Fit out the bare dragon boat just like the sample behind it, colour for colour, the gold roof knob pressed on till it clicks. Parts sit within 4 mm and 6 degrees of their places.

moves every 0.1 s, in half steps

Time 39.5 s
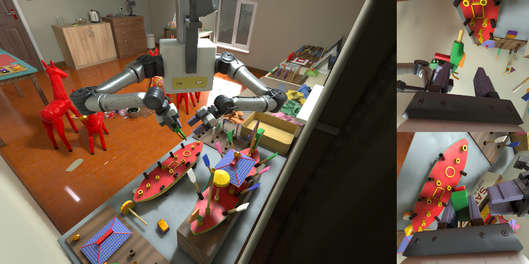C538 R481631429548587509585451518023e379605439 L497629426422556471544515411050e606614474

R530514528498520513500 L524432488514468490500
R535514533499526517500 L524432488513468488500
R541518538500530519500 L524432488513468488500
R542518541498532520500 L524432488514468490500e498430486
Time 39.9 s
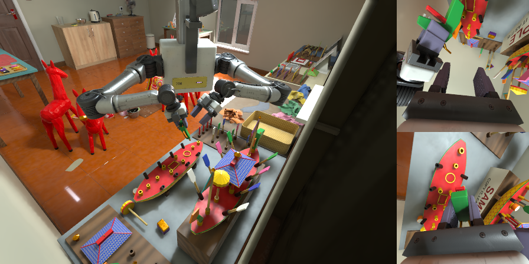C538 R488634436538592500592462502023e390605433 L502615423436565460565518426050e606602471

R543518543498532520500e582492460 L524432488514468490500
R543518543500532519500e589492464 L524432490514468490500
R542518541500532521500 L522432491514468490500
R542518541498532521500 L522434491515468489500
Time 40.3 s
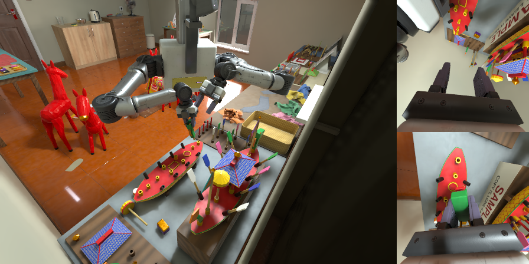C538 R498639447521597491595478477023e409605425 L508598421454575453583519448050e605587469

R543516543498532520500 L524432490515468489500
R543518543498532520500 L524432490514468490500
R541518544498532520500 L522432491513468488500
R538518543500530519500e597482495 L523432493513468488500
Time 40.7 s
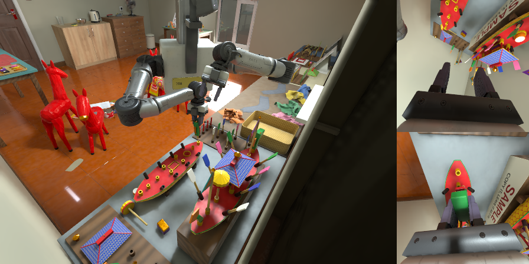C538 R507643456504599486589490456023e432605422 L513584419472583453595516471050e600573467

R534520536499528517500e587462498 L525432492514468490500
R524524524498524515500e567462500 L523432493514468490500
R513528515500520513500e545482503 L523432493514468490500
R504528507500512508500e524498503 L523432493514468490500
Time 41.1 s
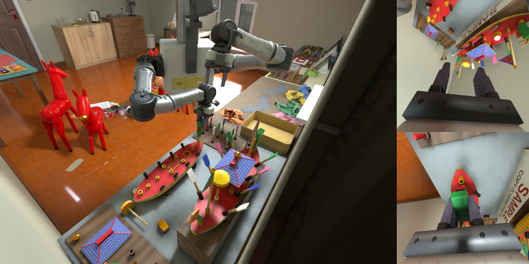C538 R511648461491599486581499442023e446599422 L518569418489589457599510496050e594560467

R499526503501506504500 L523432493513468488500
R498520501 L521436493511470488500e466438511
R500512500 L520444496510474491500e472436519
R502506499 L516456497508480493500e477444520
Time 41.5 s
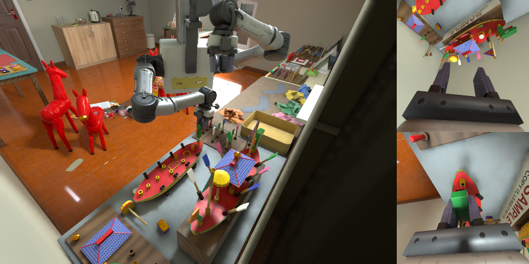C538 R511652461490598486580500440023e447601423 L523556417504593464598502517050e587547470

R502504499 L512466498507484496500e480456517
L506480498505490496500e486472510
L504492499
hold
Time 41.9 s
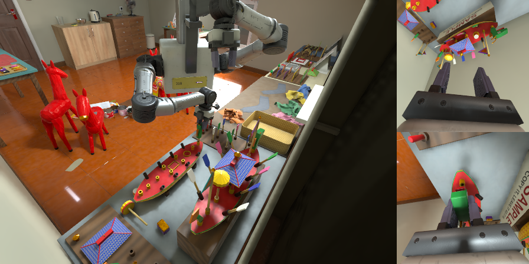C538 R511652461490598486580500440023e447601423 L524553416508594467597500523050e584540472

hold
hold
R498500501
R499504503
R499506504501502502500
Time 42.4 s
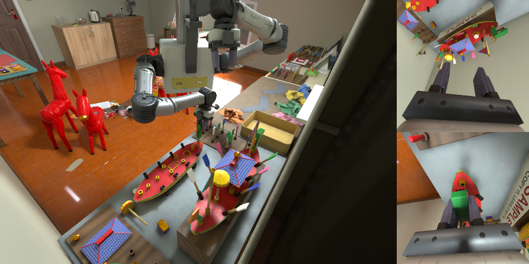C538 R511653461490598486580500440023e447601423 L524553416508594467597500523050e584540472

R499508504
R501510502
R500512500
R500510500
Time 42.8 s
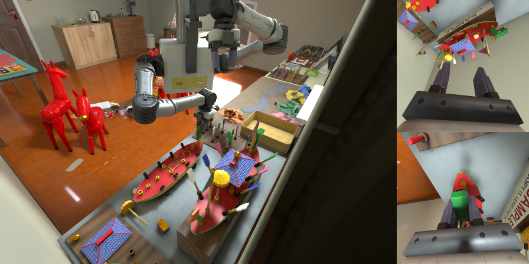C538 R511655461489598486580501440023e448603423 L524553416508594467597500523050e584540472

R500510500
R500510500
R500510500
R500510500
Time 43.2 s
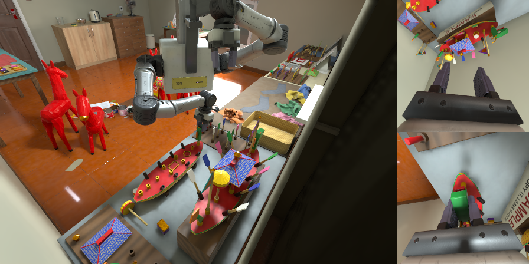C538 R511657461489598486580501440023e448604423 L524553416508594467597500523050e584540472

R500510500
R500510500
R500510500
R500508500
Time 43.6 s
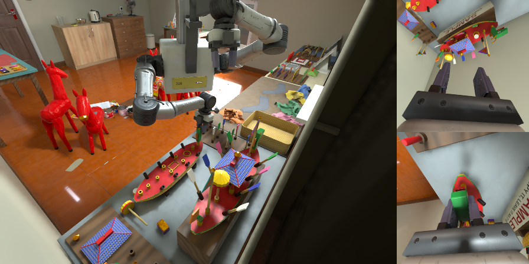C538 R511659461489598487580501440023e448605423 L524553416508594467597500523050e584540472

hold
R500502500
hold
hold
R500500500500500500527 L514508512e517494516
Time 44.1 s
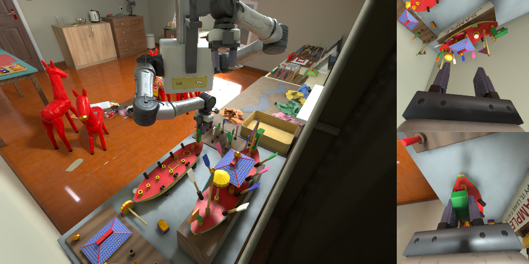C538 R511660461489598486580501440023e448606423 L524553416508594467597500523050e584540472

R500496500 L531516526503500501500e539490530
R503486503 L550526539507500502500e557502535
R504472505 L561532548509500501500e567516534
R504456507 L572538555509500501500e579530538
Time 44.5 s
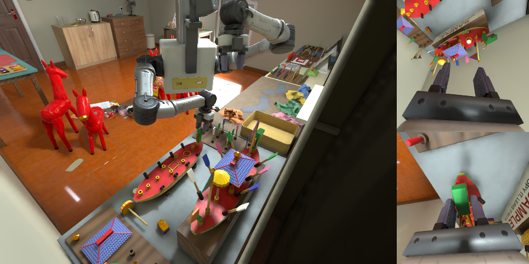C538 R511655462489598487580501440037e448604423 L535559425507595471597500523050e595541479

R504444505 L578540562509500503500e584534547
R489442491 L583544564511500503500
R471448473 L583544566511500501500
R445468450501508496500 L581544565511500501500
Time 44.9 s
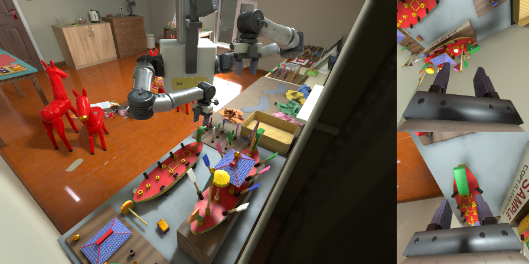C538 R508644459489599486580500440050e445597422 L553568439505597477597500523050e613549490

R425488433502516493500 L579544566511498503500
R416498425503520491500 L581544565511498503500
R418500423505522488500 L581542565511500503500e560542578
R418502425505524488500 L583542564513500502500e555542583
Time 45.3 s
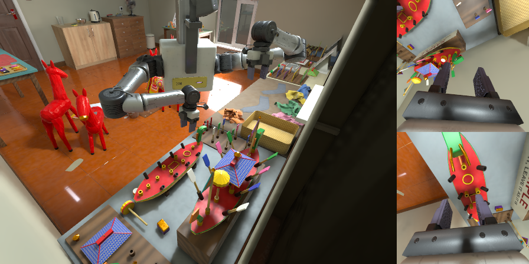C538 R490643442496599491569496428050e418596422 L569577453503599485597501523050e627559506

R418500425505526488500 L581542567511500501500
R418500425505526488500 L581544567511500501500
R418500423505524488500 L583544564511500503500
R419502422505524488500 L583544564511500503500
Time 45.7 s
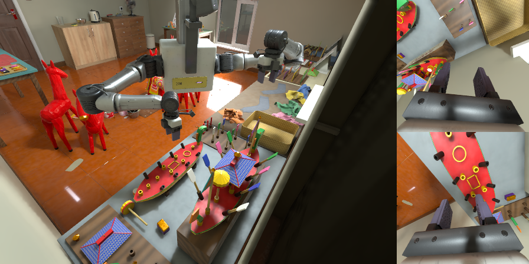C538 R473643426503600495555494416050e392597430 L587587467501600492597501523050e636570525

R419500422505524488500 L580542563511500501500
R418500425505524488500 L572536557511500501500
R418500425505524488500 L561530548509500501500
R419500422505524488500e449490539 L547524536506500500500
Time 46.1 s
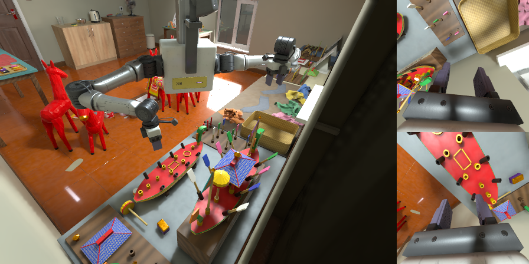C538 R458644412511599497540493409050e376598440 L599593478500600498597501523050e640579542

R419502422505526488500e455492537 L533518525
R420514424505526488500 L517508514502500499500
R426534429505524488500 L506502505
R437560440505524488500
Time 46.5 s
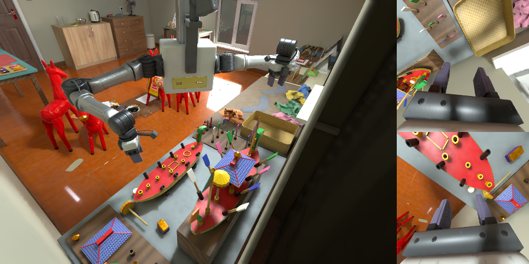C538 R440648394520598499520495402050e368598447 L604596482500600500597500523050e640582548

R452582454505524488500
R467600468503524489500
R481610479503524489500
R486612483505526488500
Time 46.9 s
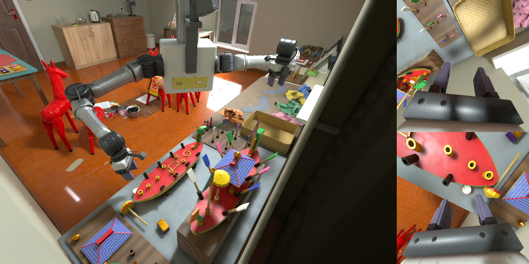C538 R433669387529596498502497400050e368606449 L604596482500600500597500523050e640582548

R489608485505524490500
R495590489504518492500e515534495
R505570494500510494500e515526493
R507546496499506496500
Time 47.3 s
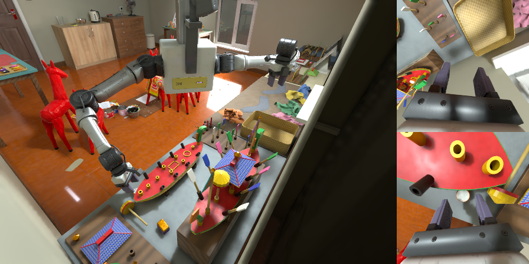C538 R432687385534594496490500400050e371613448 L604596482500600500597500523050e640582548

R506530498
R502516499500502500500
R502510499
hold
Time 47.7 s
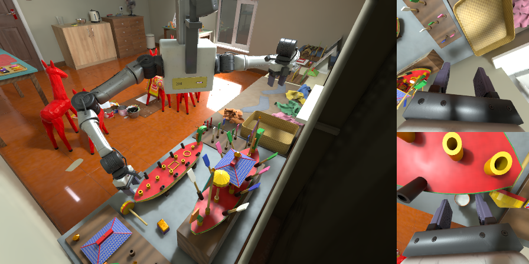C538 R433690385534594496489500401050e372615448 L604596482500600500597500523050e640582548

hold
hold
R508522500
R515540500
R515536502502500499500
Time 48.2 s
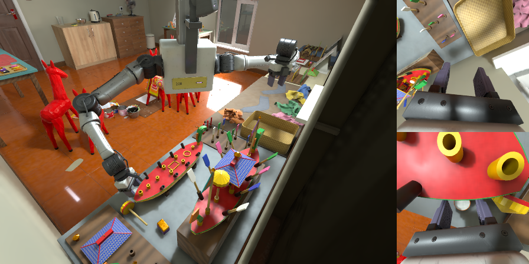C538 R434694385534594496489500401050e374618447 L604596482500600500597500523050e640582548

R508518500
hold
R497502499
hold
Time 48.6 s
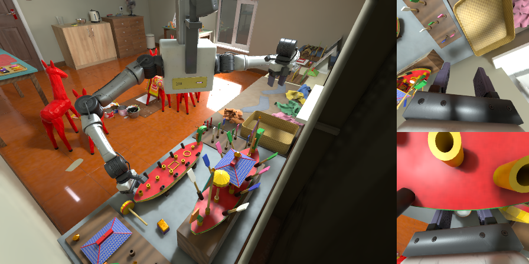C538 R435697384534594497489500401050e375619446 L604596482500600500597500523050e640582548

hold
R502500499500500500460
R500500500500500500460
R500500500500500500460
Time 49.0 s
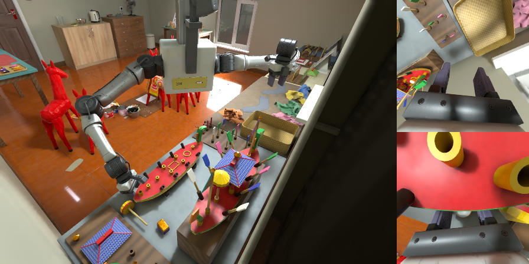C538 R435697384534594497489500401048e375619446 L604596482500600500597500523050e640582548

hold
R500500500500500500460
R500500500500500500466
R500496500
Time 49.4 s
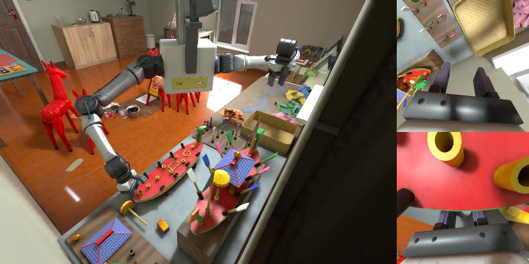C538 R435697385534594497489500401032e375619446 L604596482500600500597500523050e640582548

R500480500
R498460501
R490436507
R481420514
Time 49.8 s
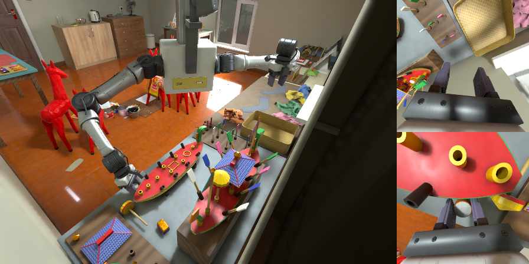C538 R434687385534594496489500401032e372616447 L604595482500600500597500523050e640582548

R484406522500496500500
R499400530500490500500
R531410539500484500500
R561430548502482499500
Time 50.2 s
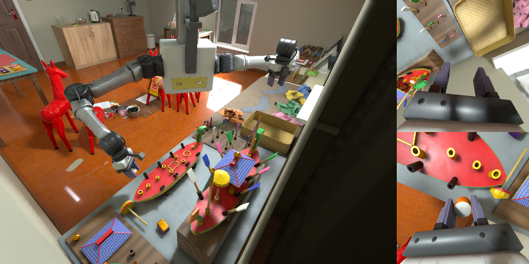C538 R436667393534594498497499400032e365607451 L604596482500600500597500523050e640582548

R583456558502480499500e514488483
R591476564500478500500e520490477
R592486568500478500500e527498473
R592486568502480499500
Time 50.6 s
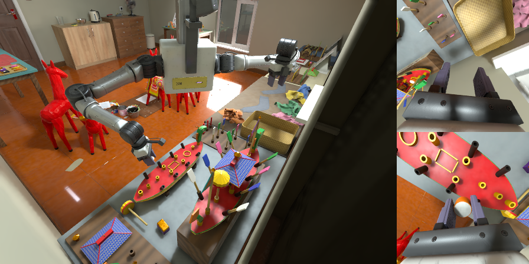C538 R455662406534594504512500401032e369605447 L604596482500600500597500523050e640582548

R592486568502480499500
R594486565500478500500
R592486566500478500500
R592486568499480498500
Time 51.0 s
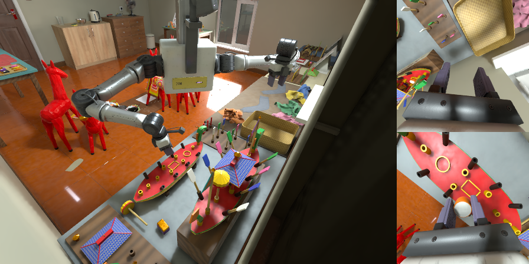C538 R474659421533594509527500404032e379608439 L604596482500600500597500523050e640582548

R592488568501480497500
R587496565502480499500e576512460
R567526553500484500500e563520472
R541556538500490500500e540530488
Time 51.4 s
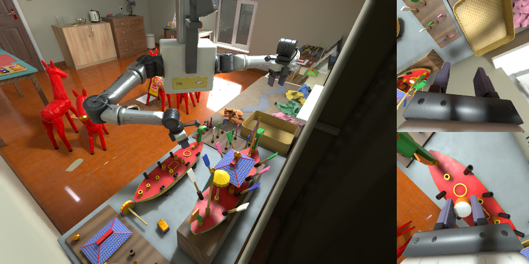C538 R490660432531594513538500408032e393611432 L604595482500600500597500523050e640582548

R520568525
R511558515
R507542508
R503526503
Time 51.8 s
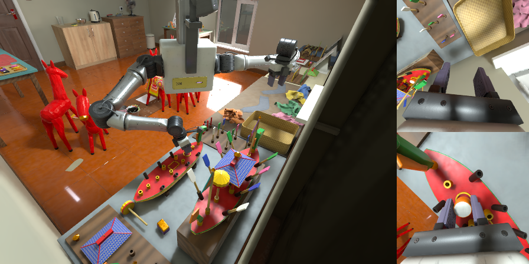C538 R493673436531594514540500408032e397618432 L604596482500600500597500523050e640582548

R500516500
R497510499
hold
R500502500
hold
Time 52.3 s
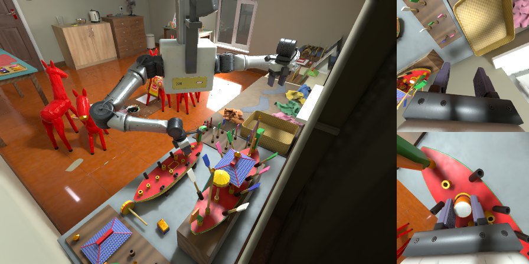C538 R493674436531594514540500408032e397619433 L604596482500600500597500523050e640582548

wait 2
R500500500
R501502502499500503500
R501506502497500503500
R500510500
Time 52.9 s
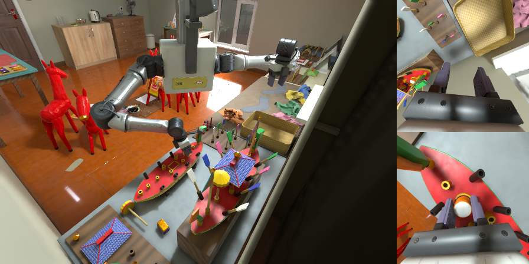C538 R493675437530595513540499408032e398619432 L604596482500600500597500523050e640582548

R500510500
R500510500
R500510500
R500510500
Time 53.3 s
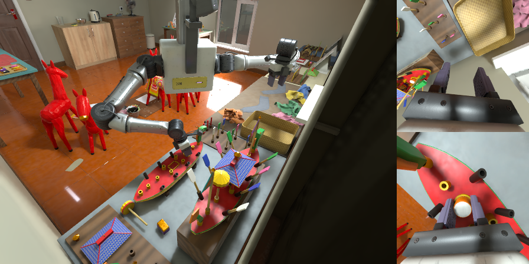C538 R493678437530595513540499408032e398620433 L604596482500600500597500523050e640582548

R500508500
hold
hold
hold
R500502500500500500514
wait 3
